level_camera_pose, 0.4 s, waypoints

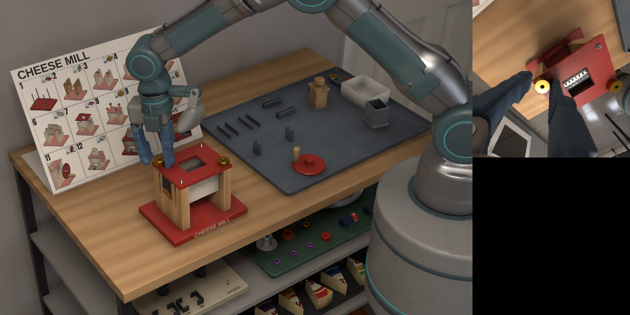R -143 1011 1374, 10 99 -3, 97 -11 -23, 34. Base. Camera 1165, 0 59 81, 100 -1 0
R464753594510599497597489477034 B500500500

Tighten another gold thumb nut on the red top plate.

R464753596510599504592489539034
